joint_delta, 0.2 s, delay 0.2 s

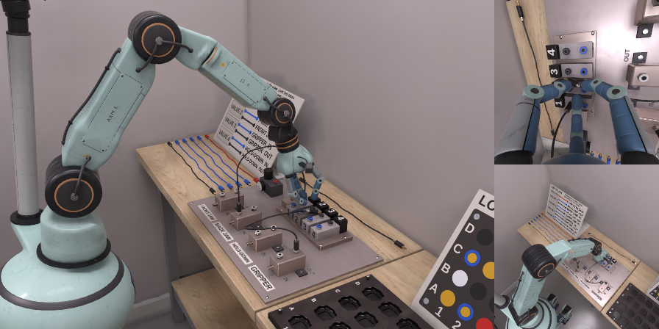R joints 16 21 103 -13 31 -141, 508 -192 106, 24 -23 -94, -68 66 -33, 19, tips 0 -18 146, 15 9 147, -15 9 146. Torso joints 255. Camera -279 -1015 755, 53 73 -44, 81 -59 -2

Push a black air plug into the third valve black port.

R471469595269395734501t500500500i500500500m500500500
